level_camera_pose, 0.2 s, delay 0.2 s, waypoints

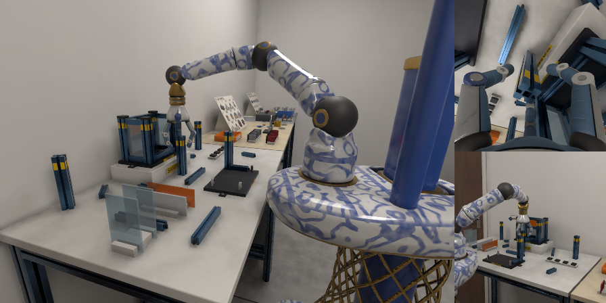R -184 224 883, 1 100 0, -95 1 32, 62, tips 0 -39 147, 34 20 146, -34 19 146. Base. Camera 355, 0 28 96, 100 -1 0
R454556471501600500405501532062t500500500i500500500m500500500 B500500500

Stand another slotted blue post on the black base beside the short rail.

B500501500
